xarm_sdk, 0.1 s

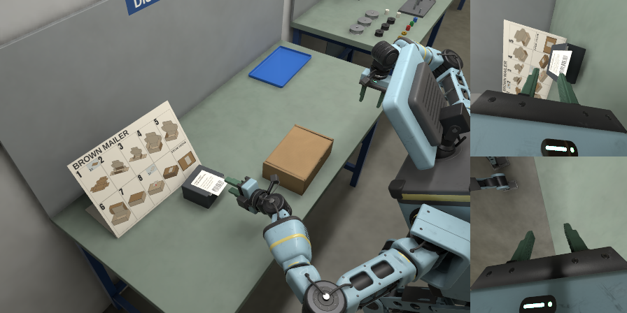R 438 -299 192, 1 0 -100, 100 0 1, 59. L 665 323 141, 94 -17 -29, -30 -2 -95, 37. Base. Camera 179 958 1102, 41 -56 -72, -82 -58 -2
right.set_servo_cartesian([437.9, -298.9, 191.8, 179.7, 0.0, 89.9])
right.set_gripper_position(457)
left.set_servo_cartesian([665.1, 323.1, 140.8, -107.2, -3.9, -98.7])
left.set_gripper_position(288)
base.move(0.0, 0.0, 0.0)

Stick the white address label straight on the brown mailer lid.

right.set_servo_cartesian([438.0, -298.9, 191.6, 179.8, 0.0, 90.1])
left.set_servo_cartesian([679.1, 319.9, 117.8, -107.2, -3.9, -98.4])
base.move(0.0, -0.2, 0.0)
